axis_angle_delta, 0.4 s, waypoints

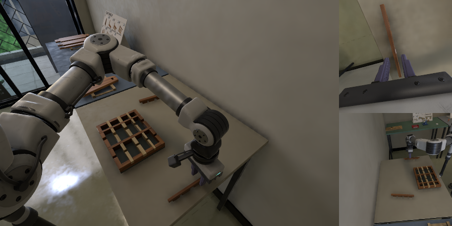R 613 -141 49, 0 0 -100, 11 99 0, 29. Base. Camera 391 -282 542, 46 59 -67, 78 -62 -1

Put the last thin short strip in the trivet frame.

position: -0.1 -0.1 -3.1; rotation: -0.10 -0.08 -0.99 0.6
